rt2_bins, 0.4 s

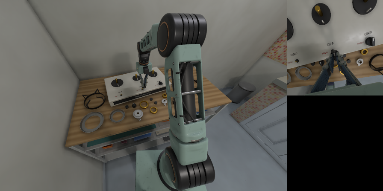R 571 111 999, 0 -1 -100, 33 -94 1, 11. Camera -1 133 1513, 66 -2 -75, -3 -100 0

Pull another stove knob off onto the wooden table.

0 111 68 117 128 127 108 239
